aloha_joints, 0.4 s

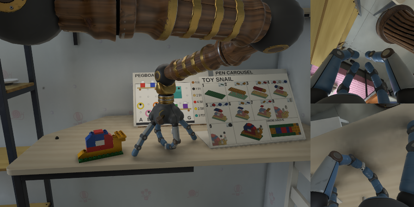R joints 69 88 -110 113 80 -73 6, 581 -389 9, 0 0 -100, 77 64 0, 10, tips 0 -14 162, 137 0 164, 0 15 162, -137 0 164. L joints 95 91 -69 140 -73 103 -44, 387 427 295, 0 0 -100, 0 -100 0, 30, tips 0 25 178, 25 0 178, 0 -25 178, -25 0 178. Torso joints 374. Camera -227 -487 374, 96 17 -23, 17 -99 -2
[1.661, 1.592, -1.199, 2.436, -1.274, 1.792, -0.763, 0.15, 0.000, 0.025, 0.178, 0.025, 0.000, 0.178, 0.000, -0.025, 0.178, -0.025, 0.000, 0.178, 1.203, 1.536, -1.915, 1.978, 1.392, -1.270, 0.113, 0.05, 0.000, -0.014, 0.162, 0.137, 0.000, 0.164, 0.000, 0.015, 0.162, -0.137, 0.000, 0.164, 0.374]

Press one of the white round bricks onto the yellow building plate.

[1.661, 1.592, -1.199, 2.437, -1.274, 1.792, -0.763, 0.15, 0.000, 0.025, 0.178, 0.025, 0.000, 0.178, 0.000, -0.025, 0.178, -0.025, 0.000, 0.179, 1.211, 1.561, -1.877, 1.999, 1.426, -1.297, 0.114, 0.00, 0.000, -0.006, 0.156, 0.124, 0.000, 0.173, 0.000, 0.002, 0.152, -0.124, 0.000, 0.173, 0.374]
